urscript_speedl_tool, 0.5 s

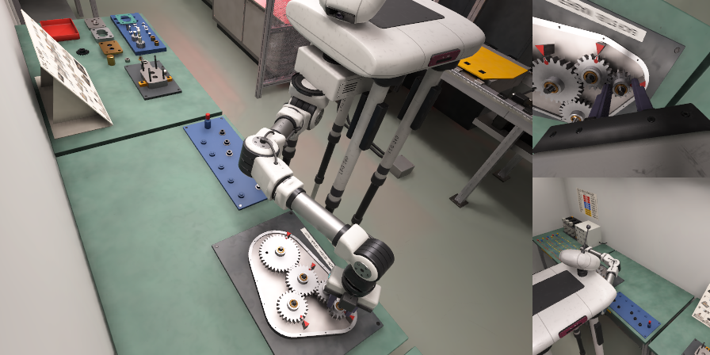R 282 784 339, 0 100 0, 91 0 -41, 36. Base. Camera 832, 9 72 69, 99 -13 0

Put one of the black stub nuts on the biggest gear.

speedl(in_tool([0.000, 0.000, -0.076, 0.00, 0.00, 0.00]), a=5)
rq_move(171)
set_base([0.000, 0.000, 0.000])
